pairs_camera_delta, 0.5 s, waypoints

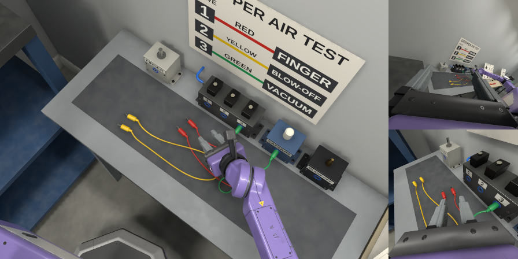R 40 27 988, -40 -45 80, 87 -45 18, 30. L -631 -143 757, 93 -32 20, 37 70 -61, 94. Camera 1010, 0 -38 -93

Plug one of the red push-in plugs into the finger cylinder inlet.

R: position x=-45 y=-5 z=+38 rotation rx=+0.0 ry=-5.6 rz=-13.6 | L: position x=+0 y=+0 z=+0
